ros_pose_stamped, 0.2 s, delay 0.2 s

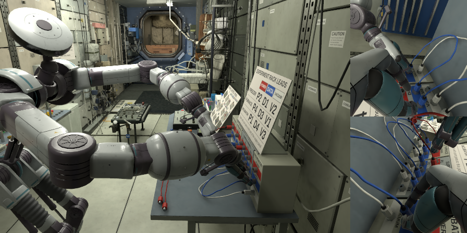R 985 -216 116, 64 -2 -77, 2 100 0, 6, tips 22 41 153, 25 78 156, 8 56 78. L 912 -47 179, 71 1 -71, -2 100 -1, 13, tips 22 -35 153, 23 -82 155, 9 -55 93. Base. Camera 746 -1047 653, -5 95 -32, 100 5 -1
right_pose: {position: {x: 0.9854, y: -0.2158, z: 0.1162}, orientation: {x: 0.011, y: 0.939, z: -0.006, w: 0.342}}
right_gripper: {position: 0.0064}
right_thumb: {thumb_x: 0.0217, thumb_y: 0.0405, thumb_z: 0.1528}
right_index: {index_x: 0.0248, index_y: 0.0783, index_z: 0.1560}
right_middle: {middle_x: 0.0084, middle_y: 0.0563, middle_z: 0.0781}
left_pose: {position: {x: 0.9122, y: -0.0465, z: 0.1789}, orientation: {x: -0.012, y: 0.924, z: 0.001, w: 0.383}}
left_gripper: {position: 0.0133}
left_thumb: {thumb_x: 0.0216, thumb_y: -0.0347, thumb_z: 0.1533}
left_index: {index_x: 0.0229, index_y: -0.0821, index_z: 0.1548}
left_middle: {middle_x: 0.0087, middle_y: -0.0547, middle_z: 0.0925}
base: {forward: 0.0000, left: 0.0000, turn_left: 0.000}

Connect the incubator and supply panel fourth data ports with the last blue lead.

right_pose: {position: {x: 0.9525, y: -0.2167, z: 0.1473}, orientation: {x: 0.015, y: 0.939, z: -0.007, w: 0.342}}
right_gripper: {position: 0.0189}
right_thumb: {thumb_x: 0.0214, thumb_y: 0.0311, thumb_z: 0.1530}
right_index: {index_x: 0.0226, index_y: 0.0862, index_z: 0.1548}
right_middle: {middle_x: 0.0084, middle_y: 0.0541, middle_z: 0.0878}
left_pose: {position: {x: 0.9071, y: -0.0159, z: 0.1851}, orientation: {x: -0.029, y: 0.928, z: -0.061, w: 0.367}}
left_gripper: {position: 0.0141}
left_thumb: {thumb_x: 0.0217, thumb_y: -0.0340, thumb_z: 0.1535}
left_index: {index_x: 0.0228, index_y: -0.0818, index_z: 0.1548}
left_middle: {middle_x: 0.0086, middle_y: -0.0550, middle_z: 0.0928}
